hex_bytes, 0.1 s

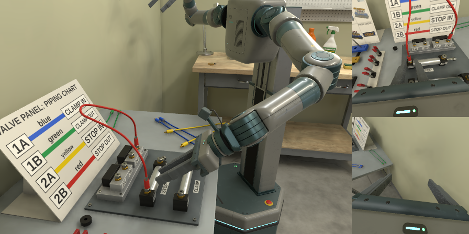R -115 66 1731, -68 64 -36, -57 -16 80, 128. L -35 442 598, -78 61 13, 16 -1 99, 28. Base. Camera 549, 0 41 91, 100 0 0

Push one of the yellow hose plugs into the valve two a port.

8008008008008008000007EE8AA78A8577B2795C71800800800
